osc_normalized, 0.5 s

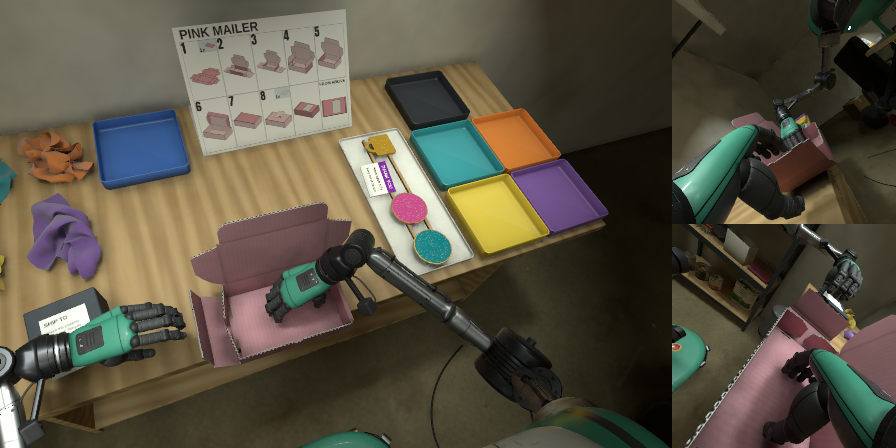R 454 -30 817, 1 1 -100, -1 100 1, 72, tips 15 3 124, 21 90 125, 4 91 125, -12 91 122, -28 93 108. L 442 223 903, 3 -65 -76, -2 76 -65, 67, tips 15 -5 124, 21 -85 125, 4 -89 125, -13 -91 122, -27 -86 109. Base. Camera 182 103 1654, 45 -29 -84, -35 -93 13

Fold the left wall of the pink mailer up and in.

[0.000, 0.000, 0.000, 0.000, 0.000, 0.000, -0.44, 0.000, 0.000, 0.000, 0.000, 0.000, 0.000, -0.007, -0.001, 0.006, 0.000, 0.000, 0.000, 0.000, 0.000, 0.000, 0.009, 0.004, -0.102, 0.274, 0.010, -0.048, 0.01, 0.000, -0.027, 0.000, 0.000, 0.016, 0.000, 0.000, 0.039, 0.001, 0.000, 0.065, 0.000, 0.000, 0.023, 0.000, 0.000, 0.000, 0.000]
